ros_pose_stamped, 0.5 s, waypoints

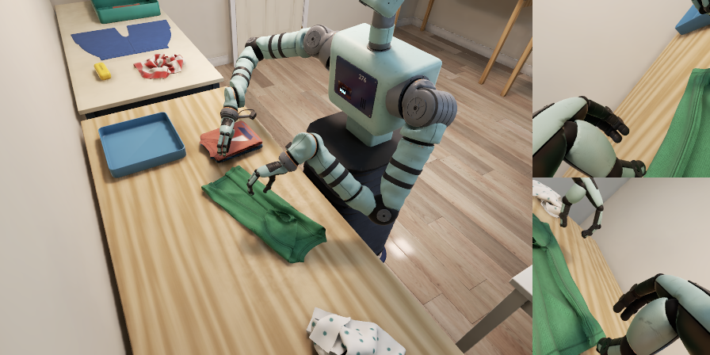R 475 -164 109, 31 30 -90, 58 69 43, 33, tips 13 16 104, 18 62 105, 3 62 105. L 459 59 112, 33 0 -94, -94 12 -33, 34, tips 13 -16 104, 18 -62 105, 3 -63 105. Base. Camera 784 691 851, -35 -63 -69, -88 48 1
right_pose: {position: {x: 0.4750, y: -0.1641, z: 0.1086}, orientation: {x: 0.338, y: 0.914, z: 0.202, w: 0.096}}
right_gripper: {position: 0.0332}
right_thumb: {thumb_x: 0.0128, thumb_y: 0.0165, thumb_z: 0.1042}
right_index: {index_x: 0.0177, index_y: 0.0624, index_z: 0.1053}
right_middle: {middle_x: 0.0034, middle_y: 0.0621, middle_z: 0.1047}
left_pose: {position: {x: 0.4587, y: 0.0586, z: 0.1121}, orientation: {x: -0.653, y: 0.739, z: -0.111, w: 0.124}}
left_gripper: {position: 0.0336}
left_thumb: {thumb_x: 0.0127, thumb_y: -0.0163, thumb_z: 0.1043}
left_index: {index_x: 0.0177, index_y: -0.0623, index_z: 0.1052}
left_middle: {middle_x: 0.0035, middle_y: -0.0628, middle_z: 0.1055}
base: {forward: 0.0000, left: 0.0000, turn_left: 0.000}

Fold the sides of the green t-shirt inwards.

right_pose: {position: {x: 0.4596, y: -0.1719, z: 0.1132}, orientation: {x: 0.119, y: 0.986, z: 0.112, w: 0.029}}
right_gripper: {position: 0.0333}
right_thumb: {thumb_x: 0.0129, thumb_y: 0.0166, thumb_z: 0.1042}
right_index: {index_x: 0.0175, index_y: 0.0622, index_z: 0.1054}
right_middle: {middle_x: 0.0034, middle_y: 0.0629, middle_z: 0.1046}
left_pose: {position: {x: 0.5124, y: -0.0235, z: 0.1150}, orientation: {x: -0.424, y: 0.901, z: -0.078, w: 0.051}}
left_gripper: {position: 0.0337}
left_thumb: {thumb_x: 0.0128, thumb_y: -0.0162, thumb_z: 0.1043}
left_index: {index_x: 0.0178, index_y: -0.0620, index_z: 0.1058}
left_middle: {middle_x: 0.0035, middle_y: -0.0627, middle_z: 0.1049}
